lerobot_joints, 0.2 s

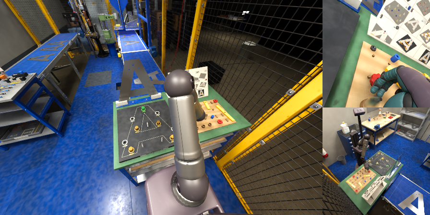R joints 4 42 -37 119 -65 -32 63, 462 -225 53, 0 0 -100, 96 -29 0, 34, tips 15 22 124, 23 71 125, 7 71 125, -10 40 66, -21 39 59. Torso joints 721. Base. Camera 19 129 758, 66 -20 -72, -29 -96 0
{"j1.pos": 4.0, "j2.pos": 41.5, "j3.pos": -37.4, "j4.pos": 119.0, "j5.pos": -64.9, "j6.pos": -32.4, "j7.pos": 62.8, "grip.pos": 35, "thumb_x.pos": 15.1, "thumb_y.pos": 22.3, "thumb_z.pos": 124.5, "index_x.pos": 23.4, "index_y.pos": 71.0, "index_z.pos": 125.1, "middle_x.pos": 6.6, "middle_y.pos": 71.1, "middle_z.pos": 125.0, "ring_x.pos": -10.1, "ring_y.pos": 40.2, "ring_z.pos": 66.1, "little_x.pos": -20.9, "little_y.pos": 39.3, "little_z.pos": 59.1, "t1.pos": 721.5, "forward.pos": 0.0, "left.pos": 0.0, "turn_left.pos": 0.0}

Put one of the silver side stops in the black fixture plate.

{"j1.pos": 4.1, "j2.pos": 42.4, "j3.pos": -37.3, "j4.pos": 118.9, "j5.pos": -63.4, "j6.pos": -32.9, "j7.pos": 61.6, "grip.pos": 35, "thumb_x.pos": 15.4, "thumb_y.pos": 22.5, "thumb_z.pos": 123.7, "index_x.pos": 23.3, "index_y.pos": 71.2, "index_z.pos": 125.1, "middle_x.pos": 6.8, "middle_y.pos": 70.7, "middle_z.pos": 125.1, "ring_x.pos": -10.2, "ring_y.pos": 40.2, "ring_z.pos": 66.3, "little_x.pos": -20.6, "little_y.pos": 39.3, "little_z.pos": 59.1, "t1.pos": 721.5, "forward.pos": 0.1, "left.pos": 0.0, "turn_left.pos": 0.0}
